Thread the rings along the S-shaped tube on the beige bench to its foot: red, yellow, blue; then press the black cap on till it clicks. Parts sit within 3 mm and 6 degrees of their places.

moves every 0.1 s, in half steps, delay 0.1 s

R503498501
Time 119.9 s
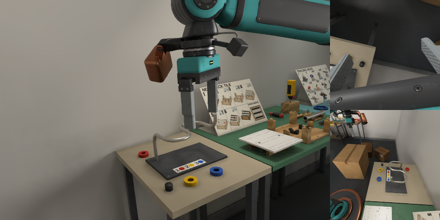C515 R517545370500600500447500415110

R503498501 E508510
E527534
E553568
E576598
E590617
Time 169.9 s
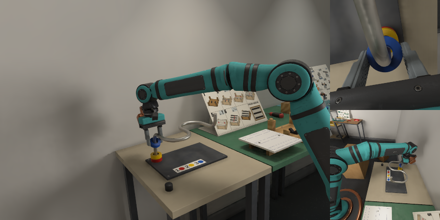C515 R479614499511597479413500451050

R504536497439500466500
R504528497451498473500
R504518497470498483500
R504512497484500491500
R504506498493500496500
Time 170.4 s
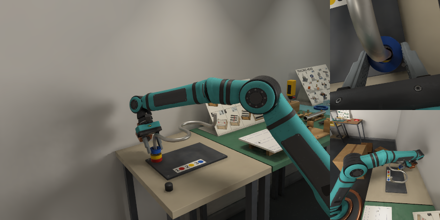C515 R480619499526585454413500451050

hold
hold
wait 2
R501502498
hold
R500502500
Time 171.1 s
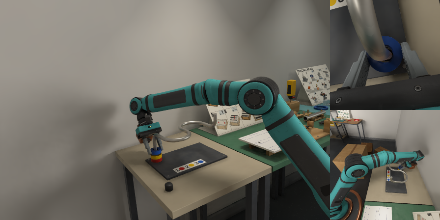C515 R480620499527584453413500451050

R500500500500500500518
hold
hold
hold
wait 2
R501488503
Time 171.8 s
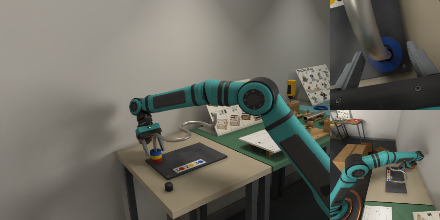C515 R480620499527584453413500451068

R498476508
R492452514
R488430516502500501500
R492400502510500506500
R498376483521500512480
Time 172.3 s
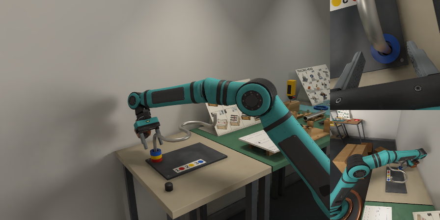C515 R478607501525586456413500451067

R507362458537498521500
R514364443547496527500
R518376428554496531500
R522392411554496531500
R528422389542496527500
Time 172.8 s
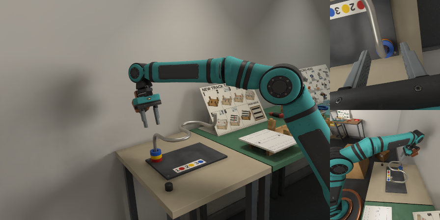C515 R481579486507599490414501448048

R536456370530494520500
R538504364
R538544366507496504500
R533586384502496501500
R529612402500494500500
